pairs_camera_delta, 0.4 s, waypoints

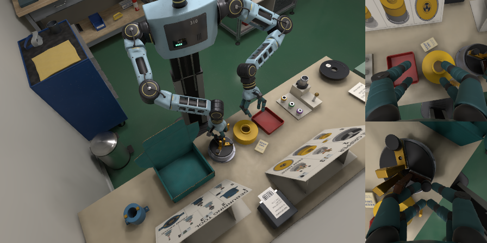R 185 61 1170, 15 53 84, -83 -38 39, 18, tips 19 -16 130, 19 17 131, -19 9 128, -19 -8 128. L 367 -55 1128, 31 83 46, -91 40 -10, 56, tips 19 36 131, 19 -36 131, -19 -36 131, -19 36 131. Base. Camera 1138, -15 -53 -84

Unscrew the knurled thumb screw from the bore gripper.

R: position x=-5 y=+0 z=+2 rotation rx=-1.8 ry=-6.8 rz=-10.5 grip=-18 thumb thumb_x=-1 thumb_y=+25 thumb_z=-13 index index_x=+0 index_y=-37 index_z=-23 middle middle_x=+0 middle_y=-31 middle_z=-21 ring ring_x=+0 ring_y=+31 ring_z=-22 | L: position x=+0 y=+0 z=+0 thumb thumb_x=+0 thumb_y=+0 thumb_z=+0 index index_x=+0 index_y=+0 index_z=+0 middle middle_x=+0 middle_y=+0 middle_z=+0 ring ring_x=+0 ring_y=+0 ring_z=+0 | base forward=+0 left=+0 turn_left=-0.1
